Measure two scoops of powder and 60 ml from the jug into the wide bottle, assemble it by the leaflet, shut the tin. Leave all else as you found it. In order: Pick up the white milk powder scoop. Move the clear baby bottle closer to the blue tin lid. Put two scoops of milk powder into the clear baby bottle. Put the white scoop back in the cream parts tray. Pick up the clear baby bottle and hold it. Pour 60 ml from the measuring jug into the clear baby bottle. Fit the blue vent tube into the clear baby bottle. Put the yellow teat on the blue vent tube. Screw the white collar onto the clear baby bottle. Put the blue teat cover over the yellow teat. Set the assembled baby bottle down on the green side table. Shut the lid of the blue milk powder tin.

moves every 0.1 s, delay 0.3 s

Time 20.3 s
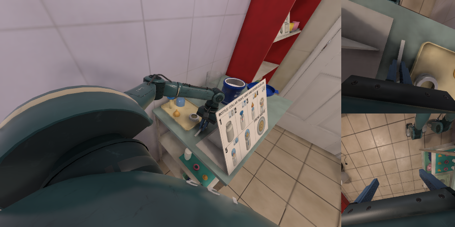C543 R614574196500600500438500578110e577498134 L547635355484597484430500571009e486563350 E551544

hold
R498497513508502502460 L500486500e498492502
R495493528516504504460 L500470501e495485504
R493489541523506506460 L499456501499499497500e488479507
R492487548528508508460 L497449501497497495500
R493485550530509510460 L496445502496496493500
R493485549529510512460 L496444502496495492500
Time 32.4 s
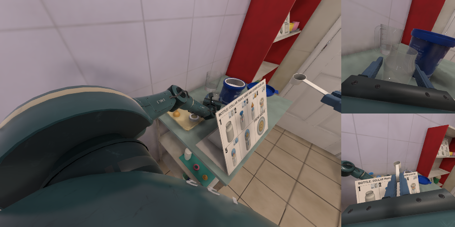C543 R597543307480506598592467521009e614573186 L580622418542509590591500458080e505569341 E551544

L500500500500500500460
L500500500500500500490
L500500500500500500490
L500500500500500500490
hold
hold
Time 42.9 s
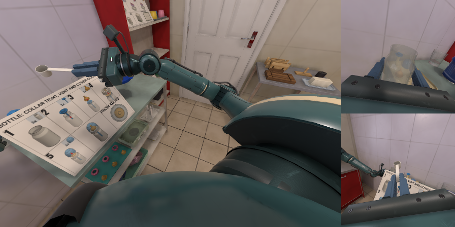C546 R432542329401506487486467593009e554571335 L324596311436509576577500564064e374548211 E465546

B507458544
B507457544
B507458543
B507458543
B507458543
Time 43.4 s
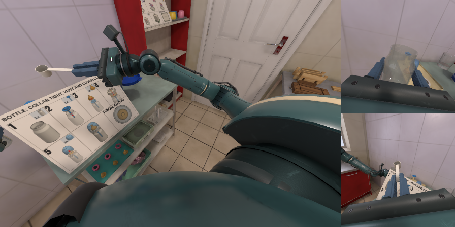C546 R432542329401506487486467593009e554571335 L324596311436509576577500564064e374548211 E465546

B507458543
B507459542
B506459542
B506459542
B507459542
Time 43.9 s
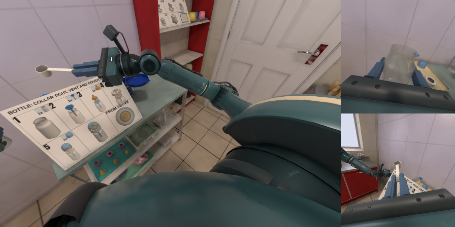C546 R432542329401506487486467593009e554571335 L324596311436509576577500564064e374548211 E465546

B507460541
B507460541
B506460541
B506461540
B506461540
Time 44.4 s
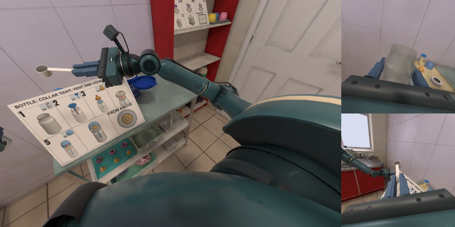C546 R432542329401506487486467594009e554571335 L324596311436509576577500564064e374548211 E465546

B506462539
B506462539
B506463538
B506463537
B506464537
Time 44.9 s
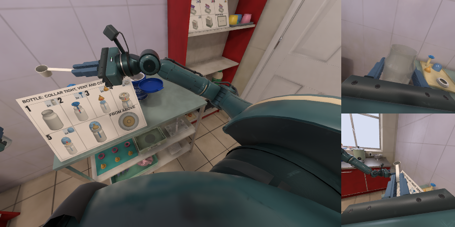C546 R432542329401506487486467593009e554571335 L324596311436509576577500564064e374548211 E465546

B506465536
B506466535
B505466534
B505467534
B505467534
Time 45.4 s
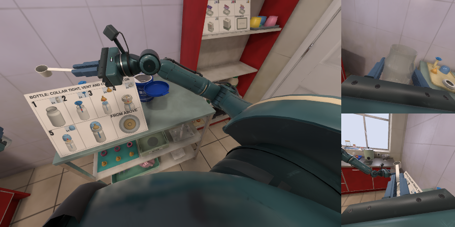C546 R432542329401506487486467593009e554571335 L324596311436509576577500564064e374548211 E465546

B505469532
B505469531
B505470530
B504471530
B504473529
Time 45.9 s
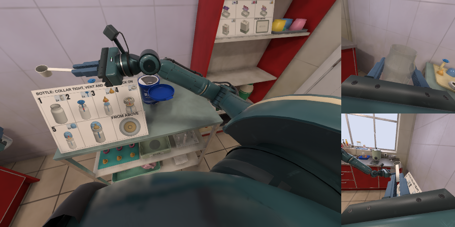C546 R432542329401506487486467593009e554571335 L324596311436509576577500564064e374548211 E465546

B504473528
B504474526
B504475526
B504476525
B503477524
